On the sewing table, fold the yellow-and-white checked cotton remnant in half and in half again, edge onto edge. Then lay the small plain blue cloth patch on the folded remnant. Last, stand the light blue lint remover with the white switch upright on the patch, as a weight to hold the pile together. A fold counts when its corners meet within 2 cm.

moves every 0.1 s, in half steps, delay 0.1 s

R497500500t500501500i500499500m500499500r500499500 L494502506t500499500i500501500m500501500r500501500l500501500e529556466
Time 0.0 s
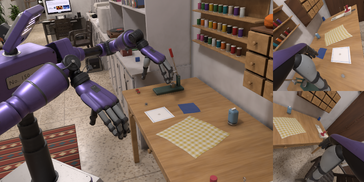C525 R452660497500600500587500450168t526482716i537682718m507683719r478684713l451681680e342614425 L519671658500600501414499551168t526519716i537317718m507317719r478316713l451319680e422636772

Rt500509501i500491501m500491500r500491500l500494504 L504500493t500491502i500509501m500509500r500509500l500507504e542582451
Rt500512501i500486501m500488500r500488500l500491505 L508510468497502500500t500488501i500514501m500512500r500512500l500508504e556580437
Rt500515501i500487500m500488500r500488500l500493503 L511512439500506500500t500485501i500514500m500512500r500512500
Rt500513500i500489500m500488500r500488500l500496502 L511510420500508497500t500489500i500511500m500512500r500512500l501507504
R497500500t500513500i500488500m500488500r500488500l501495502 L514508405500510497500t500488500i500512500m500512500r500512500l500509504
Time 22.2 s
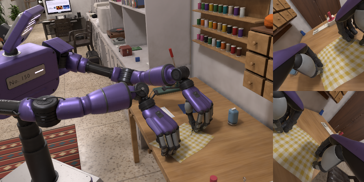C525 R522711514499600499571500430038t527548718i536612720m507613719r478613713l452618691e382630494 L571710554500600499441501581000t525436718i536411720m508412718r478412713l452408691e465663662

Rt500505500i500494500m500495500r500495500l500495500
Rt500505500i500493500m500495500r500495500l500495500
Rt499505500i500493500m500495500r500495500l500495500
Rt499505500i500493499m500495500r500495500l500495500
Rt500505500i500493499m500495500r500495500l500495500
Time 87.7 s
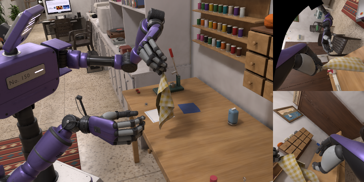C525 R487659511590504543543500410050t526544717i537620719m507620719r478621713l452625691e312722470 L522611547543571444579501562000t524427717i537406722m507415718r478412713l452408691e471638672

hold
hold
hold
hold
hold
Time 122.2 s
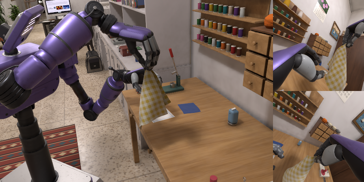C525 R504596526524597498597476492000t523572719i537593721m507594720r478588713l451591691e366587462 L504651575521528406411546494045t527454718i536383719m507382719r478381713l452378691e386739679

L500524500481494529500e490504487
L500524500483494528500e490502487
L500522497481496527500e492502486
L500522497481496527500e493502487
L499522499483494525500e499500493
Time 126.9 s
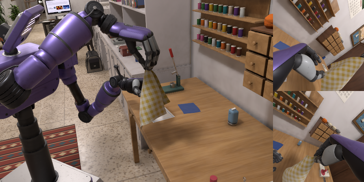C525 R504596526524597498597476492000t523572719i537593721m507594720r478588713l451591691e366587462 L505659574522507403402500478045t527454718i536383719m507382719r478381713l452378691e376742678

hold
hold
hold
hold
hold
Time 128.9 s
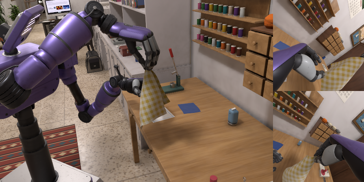C525 R504596526524597498597476492000t523572719i537593721m507594720r478588713l451591691e366587462 L505659574522507403402500478045t527454718i536383719m507382719r478381713l452378691e376742678

hold
hold
hold
hold
hold
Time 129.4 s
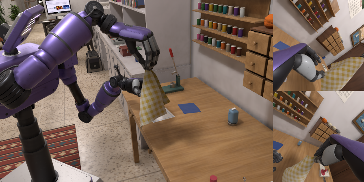C525 R504596526524597498597476492000t523572719i537593721m507594720r478588713l451591691e366587462 L505659574522507403402500478045t527454718i536383719m507382719r478381713l452378691e376742678

hold
hold
hold
hold
hold
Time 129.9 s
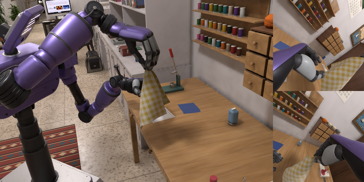C525 R504596526524597498597476492000t523572719i537593721m507594720r478588713l451591691e366587462 L505659574522507403402500478045t527454718i536383719m507382719r478381713l452378691e376742678

hold
hold
hold
hold
hold
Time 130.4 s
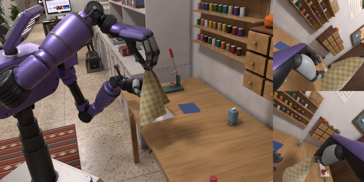C525 R504596526524597498597476492000t523572719i537593721m507594720r478588713l451591691e366587462 L505659574522507403402500478045t527454718i536383719m507382719r478381713l452378691e376742678

hold
hold
hold
hold
hold
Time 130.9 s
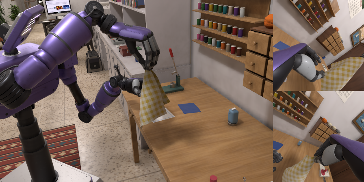C525 R504596526524597498597476492000t523572719i537593721m507594720r478588713l451591691e366587462 L505659574522507403402500478045t527454718i536383719m507382719r478381713l452378691e376742678

hold
hold
hold
hold
hold
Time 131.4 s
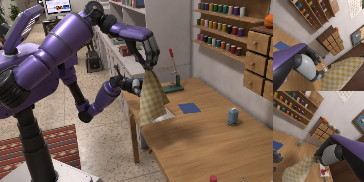C525 R504596526524597498597476492000t523572719i537593721m507594720r478588713l451591691e366587462 L505659574522507403402500478045t527454718i536383719m507382719r478381713l452378691e376742678

hold
hold
hold
hold
hold
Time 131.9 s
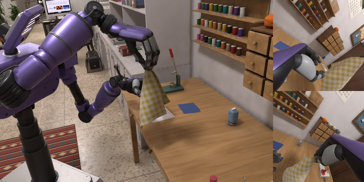C525 R504596526524597498597476492000t523572719i537593721m507594720r478588713l451591691e366587462 L505659574522507403402500478045t527454718i536383719m507382719r478381713l452378691e376742678

hold
hold
hold
hold
hold
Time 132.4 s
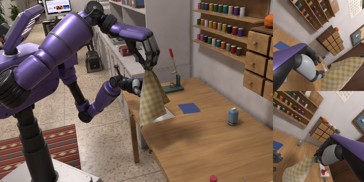C525 R504596526524597498597476492000t523572719i537593721m507594720r478588713l451591691e366587462 L505659574522507403402500478045t527454718i536383719m507382719r478381713l452378691e376742678

hold
hold
hold
hold
hold
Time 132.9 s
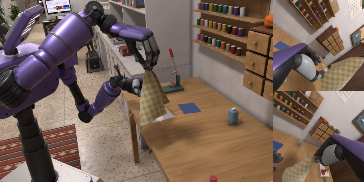C525 R504596526524597498597476492000t523572719i537593721m507594720r478588713l451591691e366587462 L505659574522507403402500478045t527454718i536383719m507382719r478381713l452378691e376742678

hold
hold
hold
hold
hold
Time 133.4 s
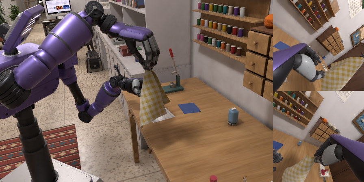C525 R504596526524597498597476492000t523572719i537593721m507594720r478588713l451591691e366587462 L505659574522507403402500478045t527454718i536383719m507382719r478381713l452378691e376742678

hold
hold
hold
hold
hold
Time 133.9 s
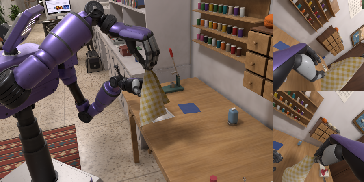C525 R504596526524597498597476492000t523572719i537593721m507594720r478588713l451591691e366587462 L505659574522507403402500478045t527454718i536383719m507382719r478381713l452378691e376742678

hold
hold
hold
hold
hold
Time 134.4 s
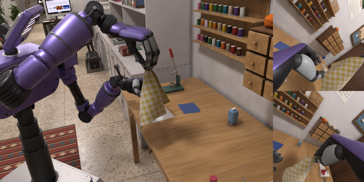C525 R504596526524597498597476492000t523572719i537593721m507594720r478588713l451591691e366587462 L505659574522507403402500478045t527454718i536383719m507382719r478381713l452378691e376742678

hold
hold
hold
hold
hold
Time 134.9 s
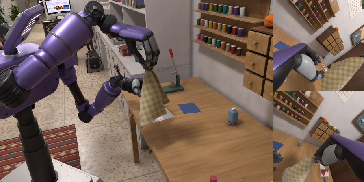C525 R504596526524597498597476492000t523572719i537593721m507594720r478588713l451591691e366587462 L505659574522507403402500478045t527454718i536383719m507382719r478381713l452378691e376742678

hold
hold
hold
hold
hold
